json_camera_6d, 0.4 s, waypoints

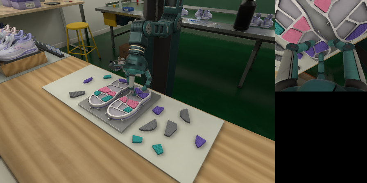R -6 -12 732, 2 81 59, 32 -56 76, 44, tips 0 -30 153, 26 15 152, -27 16 152. Base. Camera 1300, -1 -81 -59
{"arm": {"position": [-0.006, -0.012, 0.732], "rotation": [-0.947, -0.175, 0.269, 0.320, -0.564, 0.761], "gripper": 0.044, "thumb": [0.000, -0.030, 0.153], "index": [0.026, 0.015, 0.152], "middle": [-0.027, 0.016, 0.152]}, "base": [0.000, 0.000, 0.000]}

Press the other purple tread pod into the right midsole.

{"arm": {"position": [0.005, -0.016, 0.716], "rotation": [-0.943, -0.142, 0.300, 0.329, -0.537, 0.777], "gripper": 0.044, "thumb": [0.000, -0.030, 0.153], "index": [0.026, 0.015, 0.152], "middle": [-0.026, 0.015, 0.152]}, "base": [0.000, 0.000, 0.000]}
